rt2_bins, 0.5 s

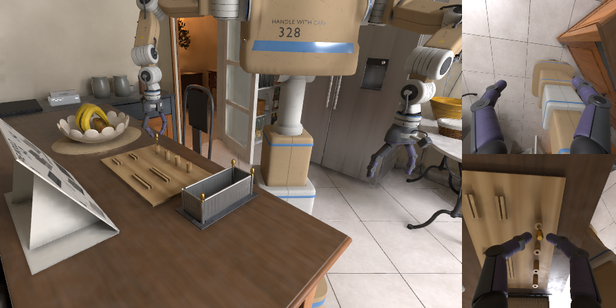R 12 -561 104, 0 0 -100, -68 73 0, 23, tips 0 -20 146, 0 20 146. L 398 203 131, 0 0 -100, 13 -99 0, 113, tips 0 65 146, 0 -65 147. Base. Camera 1036 -315 481, -91 6 -42, 6 100 3

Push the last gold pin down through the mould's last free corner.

0 127 127 125 128 128 128 239 128 133 128 128 123 128 128 128 128 128 128 128 27 128 128 128 128 128 128 128 128 128
